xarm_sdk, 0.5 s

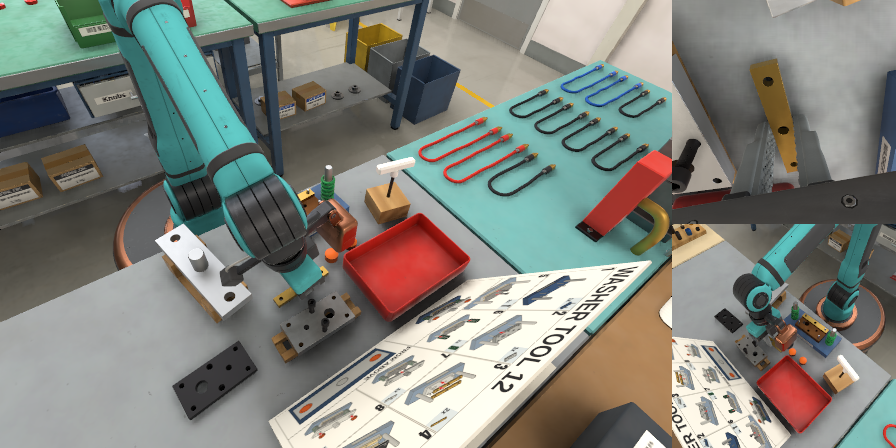R 609 78 17, -3 22 -97, -99 -14 0, 18. Camera 892 -63 575, -51 37 -77, 52 85 6
arm.set_servo_cartesian([608.5, 78.0, 17.4, 179.9, 13.0, -82.0])
arm.set_gripper_position(137)

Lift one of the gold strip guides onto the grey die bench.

arm.set_servo_cartesian([608.4, 77.3, 14.9, 180.0, 13.0, -82.0])
arm.set_gripper_position(0)
